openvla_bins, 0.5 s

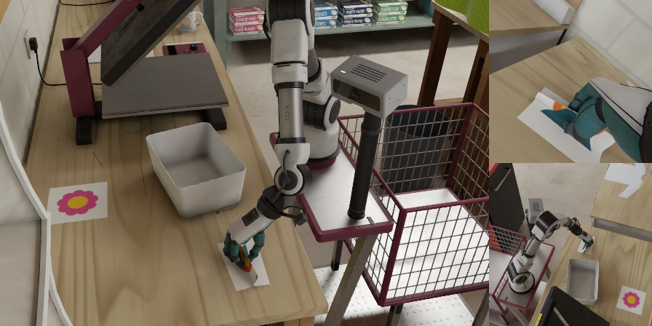R 3 231 1248, -2 82 58, -95 16 -26, 6, tips 16 40 121, 21 59 124, 4 62 124, -12 60 122. Camera 925, 1 -82 -58

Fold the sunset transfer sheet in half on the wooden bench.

128 126 127 128 128 128 1 128 130 128 128 127 127 128 126 128 128 126 128
